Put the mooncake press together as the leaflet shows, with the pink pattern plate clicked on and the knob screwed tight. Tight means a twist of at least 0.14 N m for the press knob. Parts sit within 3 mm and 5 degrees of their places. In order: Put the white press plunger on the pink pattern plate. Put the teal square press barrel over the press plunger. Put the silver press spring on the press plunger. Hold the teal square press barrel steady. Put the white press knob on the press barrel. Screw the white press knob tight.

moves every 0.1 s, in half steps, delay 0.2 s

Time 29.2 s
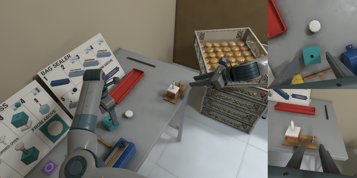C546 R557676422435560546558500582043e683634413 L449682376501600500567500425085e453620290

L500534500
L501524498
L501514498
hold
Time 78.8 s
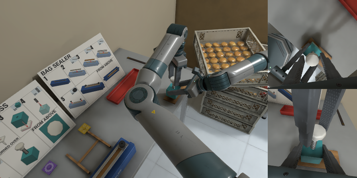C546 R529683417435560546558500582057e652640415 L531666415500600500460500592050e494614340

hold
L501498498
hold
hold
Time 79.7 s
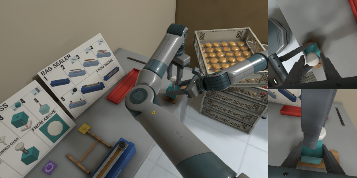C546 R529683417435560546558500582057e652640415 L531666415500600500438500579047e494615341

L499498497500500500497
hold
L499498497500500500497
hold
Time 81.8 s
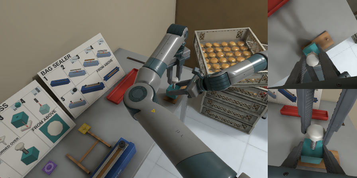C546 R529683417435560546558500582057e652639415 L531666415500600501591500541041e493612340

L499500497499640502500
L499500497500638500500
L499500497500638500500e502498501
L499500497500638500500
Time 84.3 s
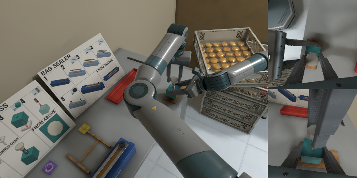C546 R529683417435560546558500582057e652640415 L532666415500600499404500528041e493609340

hold
hold
L499498497500476500500
L499498497500432500500e503496502
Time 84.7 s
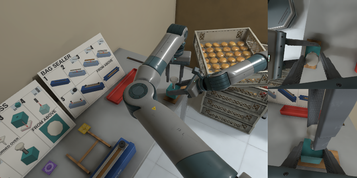C546 R529683417435560546558500582057e653640415 L532666415500600500404500528050e493609340

L499498497500392500500
L499498497502368501500
L499498497500358500500
L500498496500356500500
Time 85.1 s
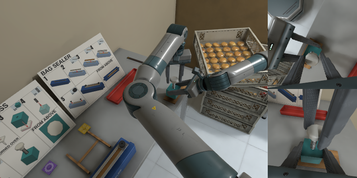C546 R529683417435560546558500582057e652640415 L532666415500600500400500491050e493609340

L499498497500354500500e503506502
L502498497500354500500
L499498497499354502500
Re497500501 L500498496500354500500e505502503
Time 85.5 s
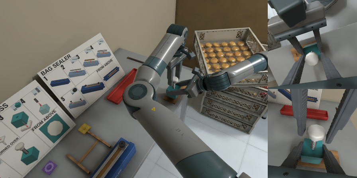C546 R529683417435560546558500582057e652640415 L531666415500600500437500423050e493610340

L499498497500354500500
L499498497500354500500
L499498497500354500500
L499498497500354500500e506504506
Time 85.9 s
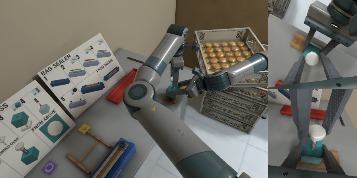C546 R529683417435560546558500582057e652640415 L531666415500600500512500401050e493610340

L501498498500354500500
L501498498500354500500
L501498498500352500500e505504503
L499498497500352500500
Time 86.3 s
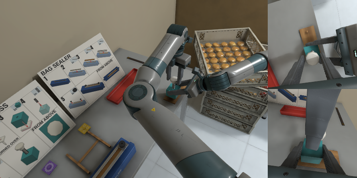C546 R529683417435560546558500582057e652640415 L531666415500600500580500440050e493611340

L500498496500354500500
L500498496500354500500
L500498496500354500500e503504502
L500500496500354500500
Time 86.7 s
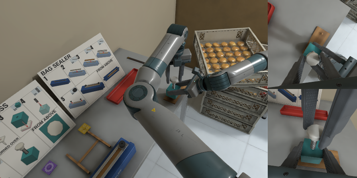C546 R529683417435560546558500582057e652640415 L531666415500600500599500517050e493611340

L502498497500354500500
L501498498500354500500
L501498498500354500500
L499498497500354500500e505508503
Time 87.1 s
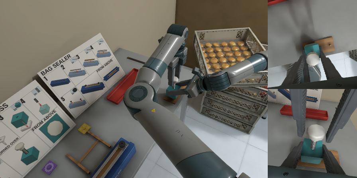C546 R529683417435560546558500582057e652640415 L532666415500600500556500583050e493612340

L499498497500354500500
L499498497502354501500
L499498497502378501500
L500498496502420501500
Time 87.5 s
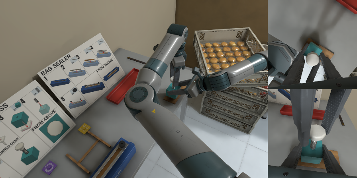C546 R529683417435560546558500582057e652640415 L532666415500600499479501598050e494614340

hold
hold
hold
hold
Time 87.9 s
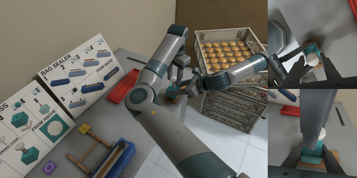C546 R529683417435560546558500582057e652640415 L532666415500600500439500579050e494615340

hold
L499498497501500498497
hold
L499498497500500500497
L501498498500500500500
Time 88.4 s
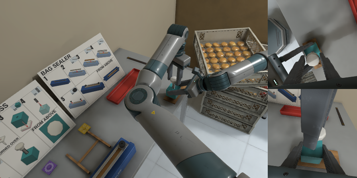C546 R529683417435560546558500582057e652640415 L532666415500600500439500579047e494615340

L501498498500500500497
hold
L499498497500500500497
hold
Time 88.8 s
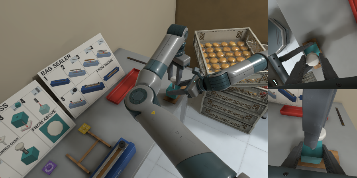C546 R529683417435560546558500582057e652640415 L532666415500600500439500579041e494615340

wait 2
L499498497500516500500e502492501
L499498497500536500500
L499498497500570500500
L499498497500602500500
L499498497500624500500
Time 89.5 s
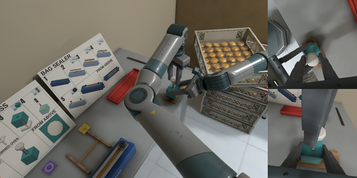C546 R529683417435560546558500582057e652640415 L531666415500600500444500583041e494614340

L500498496500634500500
L500498496500638500500e500490500
L502498497500638500500
L502498497500638500500
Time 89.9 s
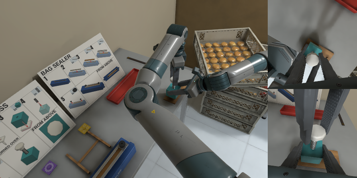C546 R529683417435560546558500582057e652640415 L531666415500600500501500600041e493614340

L502498497500638500500
L502498497500638500500
L500498496500640500500e504494505
L500498496500640500500
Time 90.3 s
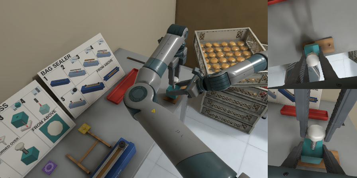C546 R529683417435560546558500582057e652640415 L531666415500600500570500572041e493612340

L500498496500640500500
L499500497500638500500
L498500496500638500500e502494504
L499500497499638502500
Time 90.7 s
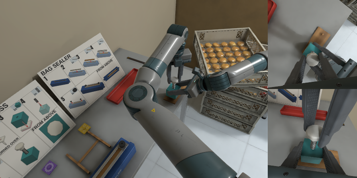C546 R529683417435560546558500582057e652640415 L532666415500600500600500503041e493612340

L499500497499638502500
L499500497500638500500
L498500496500638500500
L498500496500638500500e501498503
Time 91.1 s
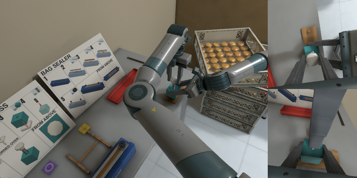C546 R529683417435560546558500582057e652640415 L532666415500600500574500433041e493611340

L498500496500638500500
L498500496500640500500
L498500496500640500500
Re499500502 L499498497500640500500e503494502
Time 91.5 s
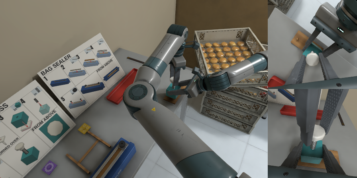C546 R529683417435560546558500582057e652639415 L532666415500600500507500400041e493610340

L499498497500638500500
L499498497500638500500
L499498497500638500500
L499498497500638500500
